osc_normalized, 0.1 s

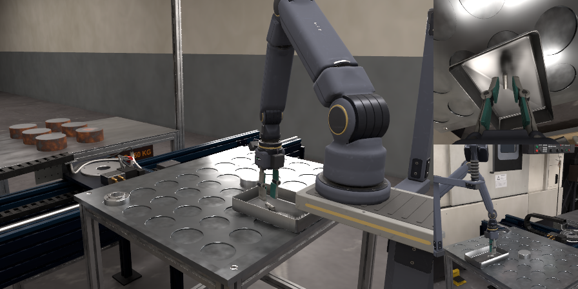R 431 -184 44, 1 0 -100, -33 -94 0, 26. Camera -172 654 456, 67 -70 -25, -72 -69 -1

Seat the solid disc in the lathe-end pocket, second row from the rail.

[0.097, -0.075, 0.020, 0.000, 0.000, 0.000, -0.38]
